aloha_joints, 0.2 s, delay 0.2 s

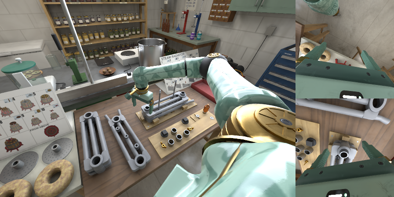R joints 95 63 -102 96 113 -89 139, 484 -377 110, 0 0 -100, 98 18 0, 104. L joints -15 82 48 134 161 -147 101, 298 399 289, -1 -1 -100, -1 100 -1, 110. Torso joints 306. Base. Head -46 40. Camera 137 -61 579, 53 -55 -65, -72 -69 0
[-0.269, 1.428, 0.831, 2.339, 2.806, -2.557, 1.763, 1.00, 1.653, 1.105, -1.785, 1.681, 1.972, -1.553, 2.433, 0.94, 0.306, 0.000, 0.000, 0.000, -0.804, 0.704]

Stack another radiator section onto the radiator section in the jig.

[-0.269, 1.428, 0.829, 2.339, 2.803, -2.555, 1.760, 1.00, 1.644, 0.851, -1.788, 1.693, 1.947, -1.554, 2.296, 1.00, 0.307, 0.000, 0.000, 0.000, -0.804, 0.704]
